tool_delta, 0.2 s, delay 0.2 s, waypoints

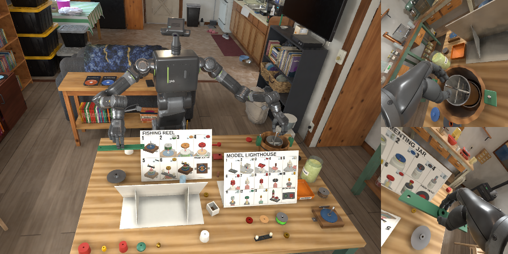R -306 871 1025, -1 100 -5, 6 -5 -100, 20, tips 16 27 124, 24 61 126, 7 64 125, -10 43 56, -22 42 51. L 600 937 1289, 1 100 0, -65 0 76, 27, tips 15 -26 125, 23 -68 125, 7 -68 126, -10 -40 66, -21 -39 59. Base. Camera 1161, 3 58 81, 100 -6 0

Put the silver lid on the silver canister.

R500500499500501500486t502518495i499492497m499492497r500499500l500500500 L500500418499500500499t500500500i500500500m500500500r500500500l500500499 B500500500
